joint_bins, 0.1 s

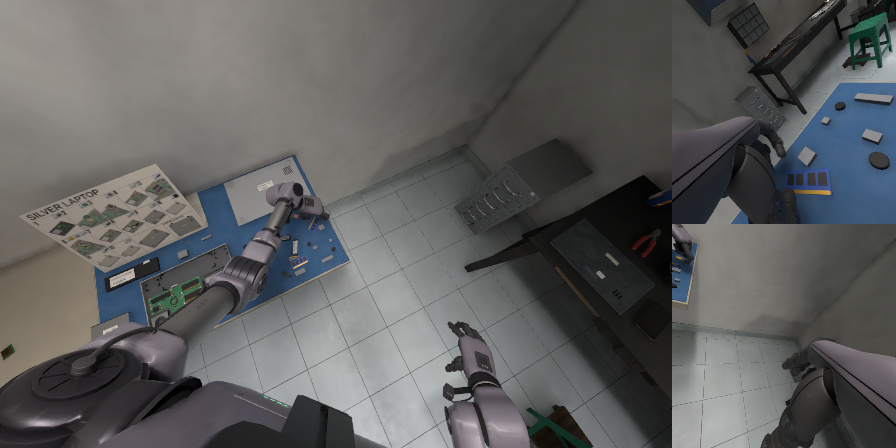R joints -52 27 136 1 -46 27, 230 -330 976, 0 0 -100, 100 0 0, 96, tips 15 -12 123, 26 105 124, 5 106 125, -16 106 122, -40 102 103. L joints 25 5 55 43 -69 -79, 532 218 832, 0 -2 -100, -41 91 -2, 24, tips 15 -19 109, 23 -73 110, 5 -44 74, -11 -40 66, -27 -37 60. Torso joints 622. Base. Head 19 69. Camera 213 18 1709, 34 12 -93, 32 -95 0

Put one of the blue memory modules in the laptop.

128 128 128 128 128 128 255 128 128 128 128 128 128 128 128 128 128 128 128 128 128 128 133 128 115 130 134 122 65 128 128 128 128 128 128 128 128 128 128 128 128 128 128 128 128 128 128 128 128 128
